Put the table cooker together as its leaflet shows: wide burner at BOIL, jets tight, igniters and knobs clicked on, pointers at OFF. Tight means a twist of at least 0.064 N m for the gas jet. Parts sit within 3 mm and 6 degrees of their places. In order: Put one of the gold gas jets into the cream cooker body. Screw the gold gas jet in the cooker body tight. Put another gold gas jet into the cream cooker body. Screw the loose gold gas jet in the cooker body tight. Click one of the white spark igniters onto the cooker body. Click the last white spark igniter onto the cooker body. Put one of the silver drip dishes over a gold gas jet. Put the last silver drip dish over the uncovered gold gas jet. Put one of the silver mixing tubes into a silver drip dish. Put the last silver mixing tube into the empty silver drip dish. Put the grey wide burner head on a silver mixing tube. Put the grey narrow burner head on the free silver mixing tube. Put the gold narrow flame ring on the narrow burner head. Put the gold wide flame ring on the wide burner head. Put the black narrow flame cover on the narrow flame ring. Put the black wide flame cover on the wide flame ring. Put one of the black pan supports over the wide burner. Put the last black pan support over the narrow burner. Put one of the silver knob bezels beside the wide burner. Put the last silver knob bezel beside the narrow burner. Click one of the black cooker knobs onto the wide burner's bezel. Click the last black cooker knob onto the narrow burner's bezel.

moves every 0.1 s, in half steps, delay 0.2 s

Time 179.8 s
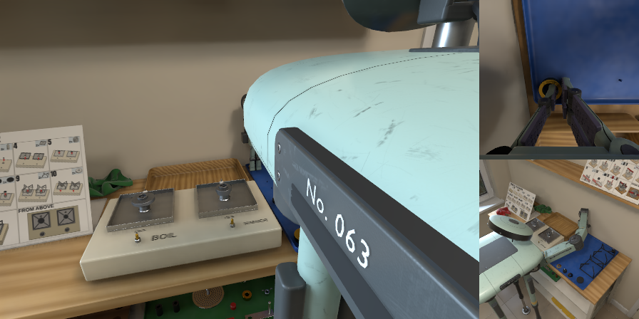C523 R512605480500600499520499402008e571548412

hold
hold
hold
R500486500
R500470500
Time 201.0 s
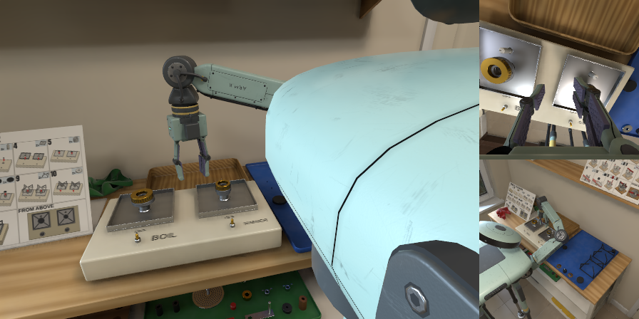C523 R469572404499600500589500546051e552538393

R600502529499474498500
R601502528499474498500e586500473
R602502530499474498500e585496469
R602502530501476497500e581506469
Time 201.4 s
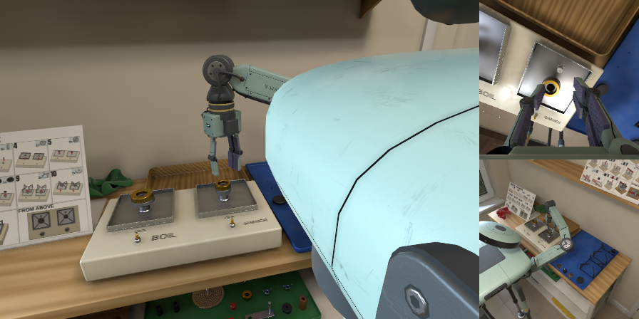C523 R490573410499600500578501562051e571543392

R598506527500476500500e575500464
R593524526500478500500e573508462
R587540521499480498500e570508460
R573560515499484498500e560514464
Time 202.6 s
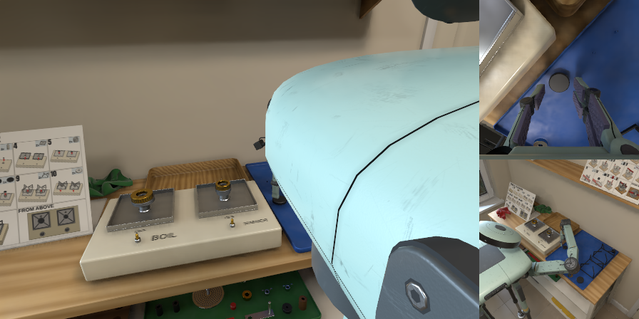C523 R527598419500600500556500583051e605553377

hold
R500508500
R497516499
R497522499
R498522501
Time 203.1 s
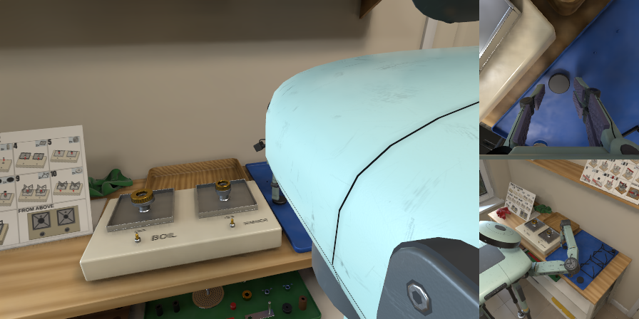C523 R527599419500600500556500583051e605554377

R498522501
R500518500
R500512500
hold
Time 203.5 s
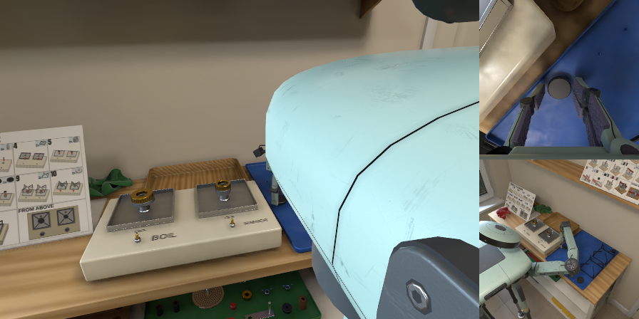C523 R526604420500600500556500583051e605556378

hold
R500500500500500500489
hold
hold
hold
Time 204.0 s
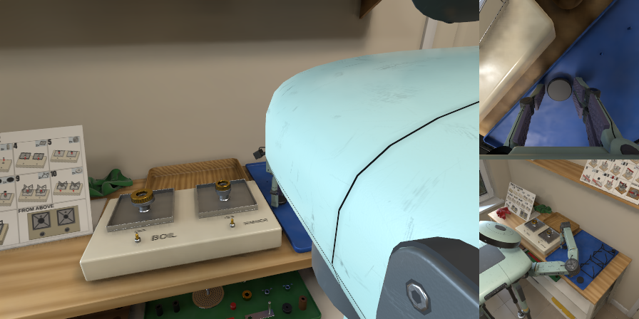C523 R526605420500600500556500583050e606557378

hold
hold
R500500500500500500495
hold
hold
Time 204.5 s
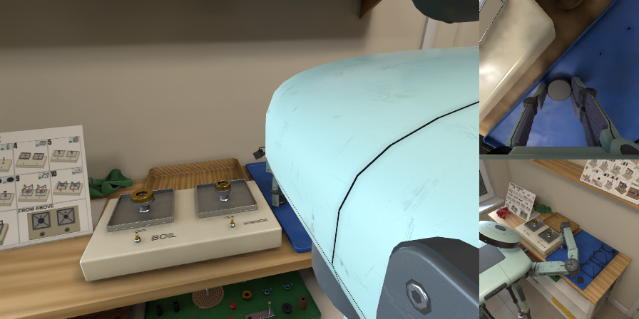C523 R526605420500600500556500583043e606557378

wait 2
R500488500
R500472500
R499452498
R497436499
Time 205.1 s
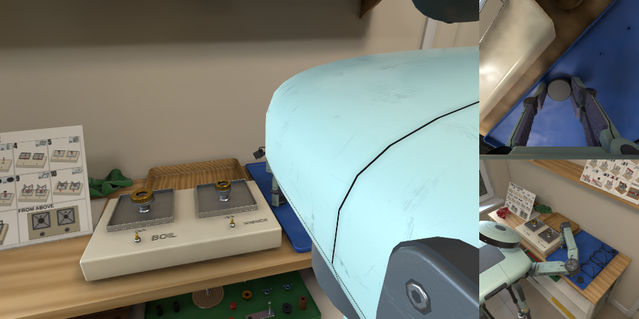C523 R526604420500600500556500583043e606557377

R498420501
R500414500
R502410499
R498412497
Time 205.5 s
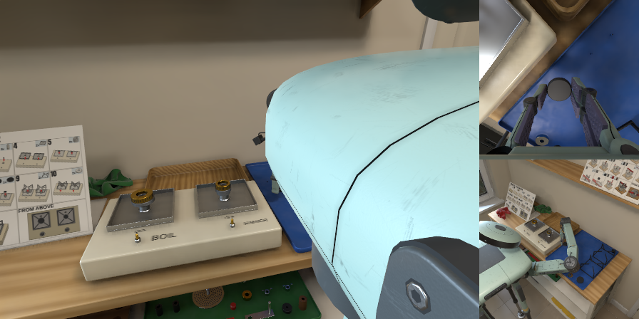C523 R526591420500600500556500583043e604550377

R484428494499508498500
R469450490499520498500
R454472483500528500500
R448490477500532500500
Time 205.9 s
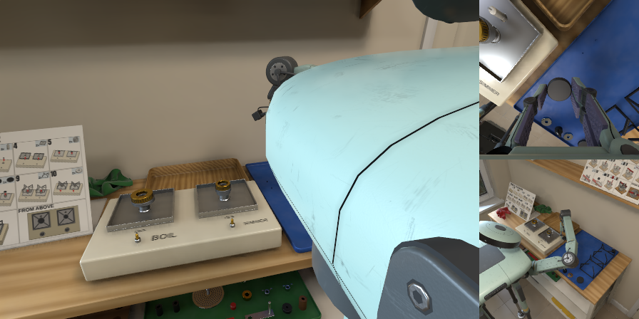C523 R525574419500600500558500582043e600541376

R445496477500534500500
R445496479500536500500
R445496479501536502500e465486512
R445496479501534502500e465506524
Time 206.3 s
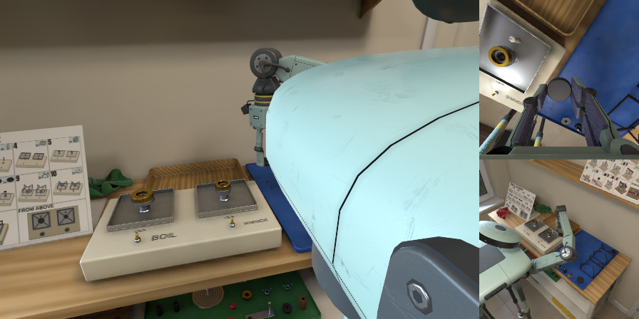C523 R515570415500600500575500566043e593534377

R447496478500534500500e464502522
R445496479500534500500e460500523
R445496479500534500500e460504523
R445500479501534502500e460498515
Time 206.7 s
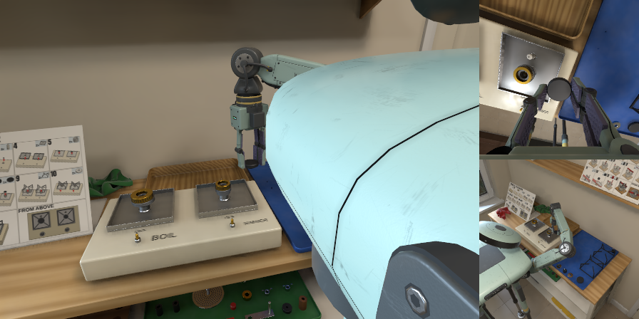C523 R503569410500600500589500545043e585533381

R448510480501528502500e462500516
R450518481500518500500e464518525
R464522486498508501500e471524525
R476520492e483516514
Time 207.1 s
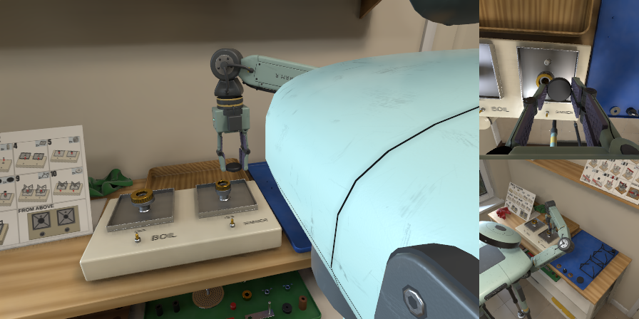C523 R492570406500600501597500523043e576533385

R488510496e492506506
hold
hold
hold
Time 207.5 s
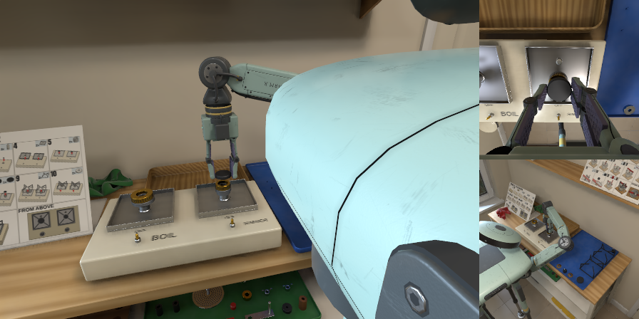C523 R486574404500600500598500519043e572536388

R500504500
R499508498
R499510498500502500500
R500510500
R500512500
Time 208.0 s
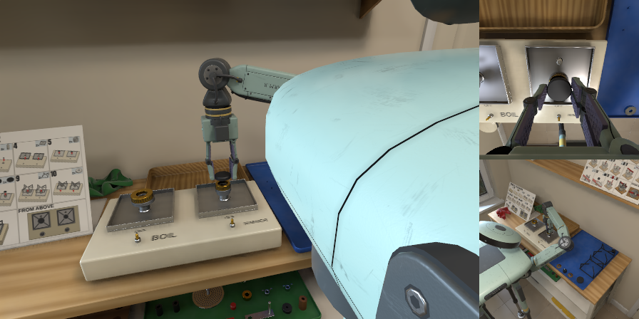C523 R486575404500600500598500519043e572537388

R500510500
R500506500
hold
hold
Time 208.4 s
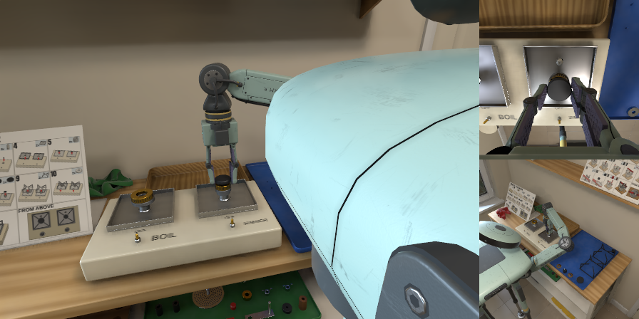C523 R485577404500600500598500518043e572537389

R500498500
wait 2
R498500501
R498502501
R500504500
R500506500
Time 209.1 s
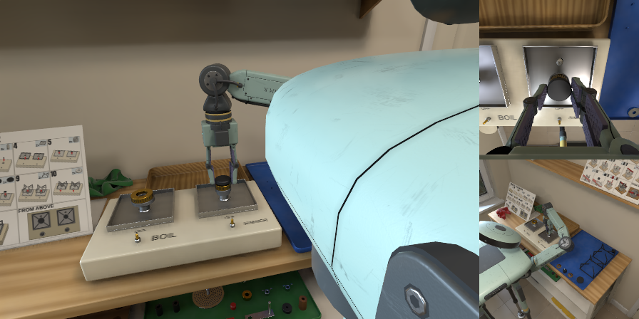C523 R485577404500600500598500518043e572538389

R500506500
R500506500
hold
R500504500
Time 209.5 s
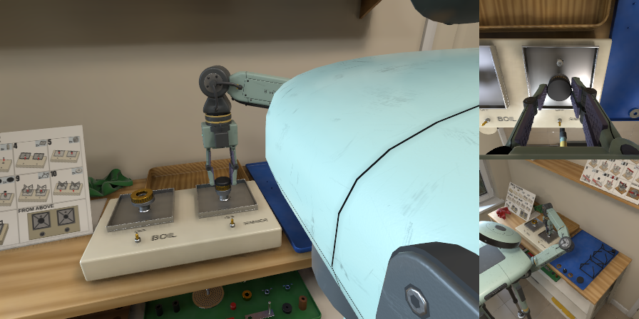C523 R485579404500600500598500518043e572538389

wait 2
R503502501
hold
R503502501
R503502501499500498514
R501502502499500498507
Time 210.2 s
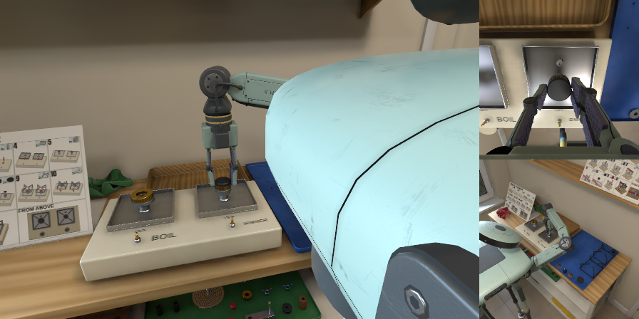C523 R485579404499600500598501518043e573538389

R500502500
hold
R500498500
R500486500
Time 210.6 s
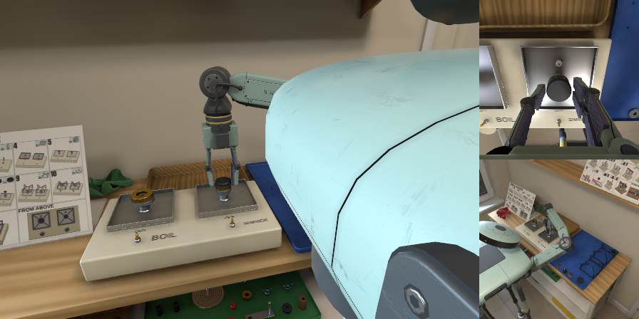C523 R486579404500600499598500518050e572538389

R503474501500500500516
R515462497
R535460495
R566474494
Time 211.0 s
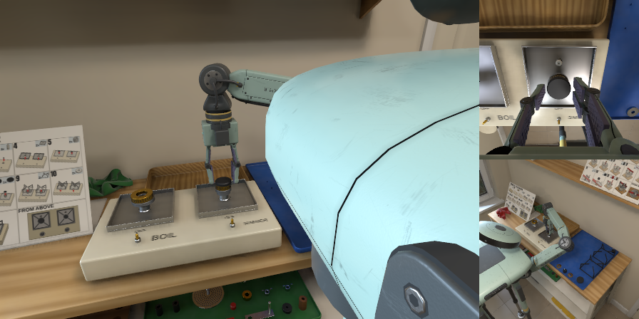C523 R486576404500600499598500518050e572537388

R592492493
R604502492500500500500
R611504492e594530460
R608504492e587532460
